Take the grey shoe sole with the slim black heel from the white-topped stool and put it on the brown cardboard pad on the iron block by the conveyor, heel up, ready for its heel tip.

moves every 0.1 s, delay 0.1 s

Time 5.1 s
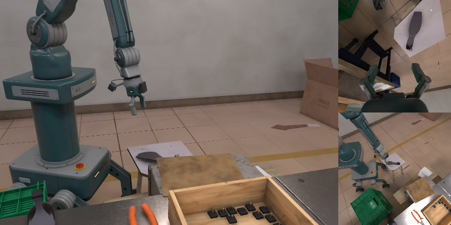C522 R476591479519598494530500595070

R506515505496502499500
R507520507496502498500
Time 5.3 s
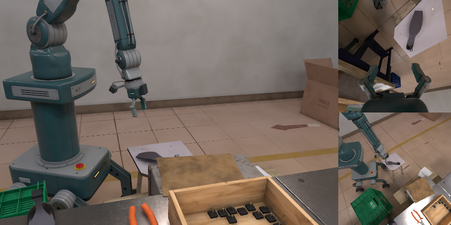C522 R477594480519598492531502595070

R508524508496502497500
R510526510496503496500
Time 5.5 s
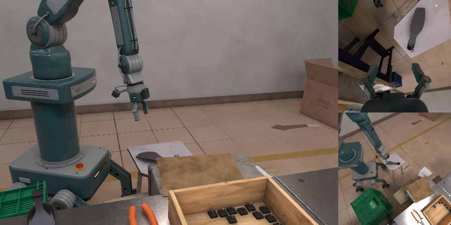C522 R479599482521597488533504594070

R511527511496503495500
R509529513496502495500
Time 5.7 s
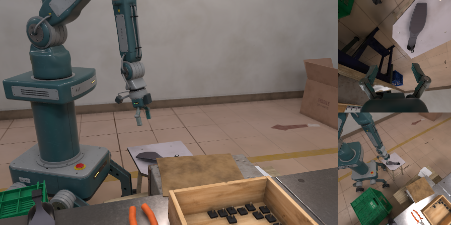C522 R481605484523596485535506593070

R508530516497501494500
R508530519498501493500
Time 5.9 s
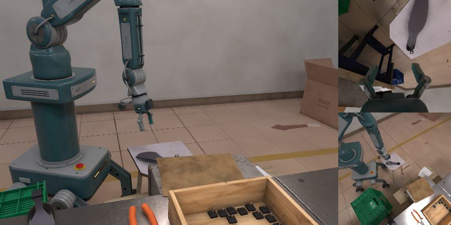C522 R483612487526595482536508593070

R507529521499501493500
R505528522499501493500
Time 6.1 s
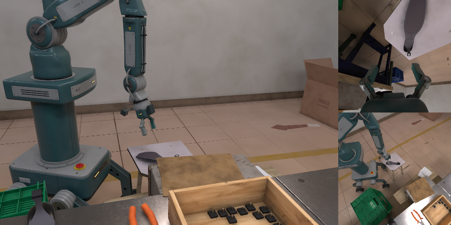C522 R485619491531593480538507592070

R504525521500501493500
R501523521501501493500
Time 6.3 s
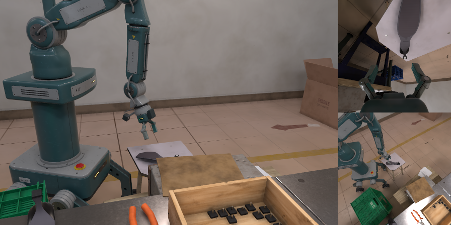C522 R486625496535591479539506592070

R500520519502500494500
R498517516502500495500
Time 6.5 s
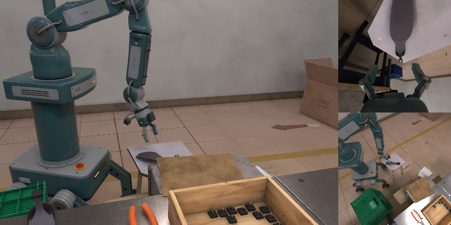C522 R486630500540590480540503592070

R498512511501500496500
hold
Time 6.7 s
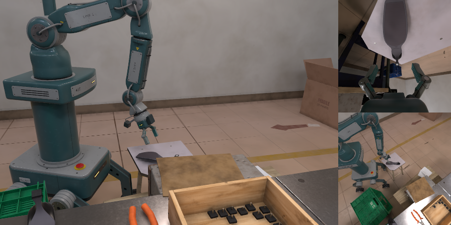C522 R486634504542589481540501592070

R499500501
hold
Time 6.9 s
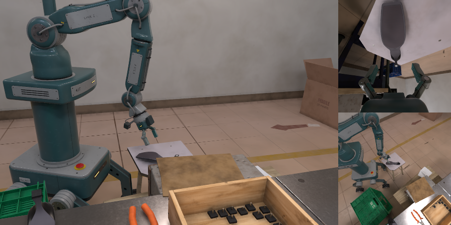C522 R486635504543588481540500592070

hold
R501502498
R504506497
R506509497
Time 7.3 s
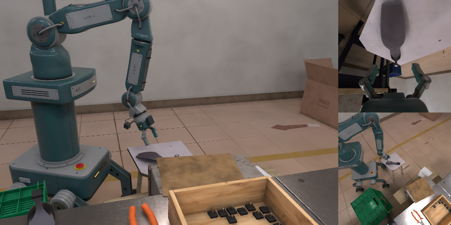C522 R486635504543588481540500592070

R506511497501500500495
R507514496
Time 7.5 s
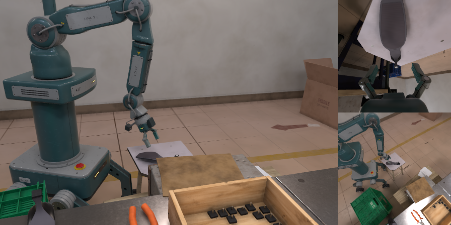C522 R488638504544588481540500592070

R508515496500500499493
R508515496
